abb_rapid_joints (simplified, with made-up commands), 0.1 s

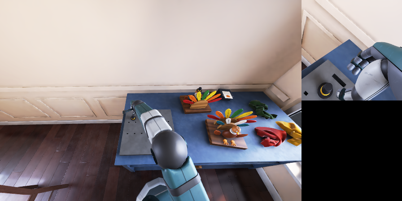R joints -94 56 70 15 15, -11 733 173, -16 5 -99, 15 99 2, 44, tips 15 17 124, 21 76 125, 4 76 126. Torso joints 667. Base. Head 70 50. Camera -34 245 855, 22 60 -77, 94 -34 0
MoveAbsJ [-93.7,55.6,70.5,14.5,15.2], v10, fine, tool0;
g_MoveTo 44.4;
Set_thumb [15.5,16.8,124.2];
Set_index [21.3,76.3,125.4];
Set_middle [4.4,75.9,125.7];
Set_torso [667.4];
Set_base [0.0,0.0,0.0];
Set_head [70.0,50.1];

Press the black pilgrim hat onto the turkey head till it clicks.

MoveAbsJ [-94.5,63.1,62.8,16.0,11.6], v400, fine, tool0;
g_MoveTo 44.2;
Set_thumb [15.6,16.8,124.2];
Set_middle [4.4,76.0,125.8];
